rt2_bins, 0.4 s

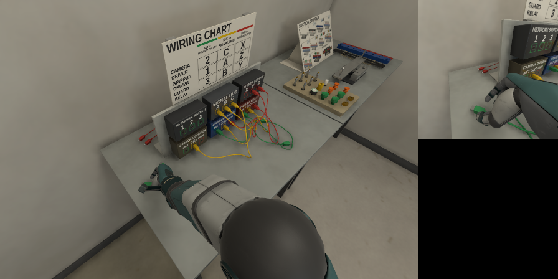R 35 648 57, -49 44 -75, 68 74 -2, 16, tips 15 25 125, 15 69 125, 6 43 74. Base. Head 53 49. Camera -13 235 698, 40 52 -75, 79 -61 0

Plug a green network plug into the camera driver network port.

0 124 141 109 129 127 130 214 128 128 128 128 128 128 128 128 128 128 128 128 128 128
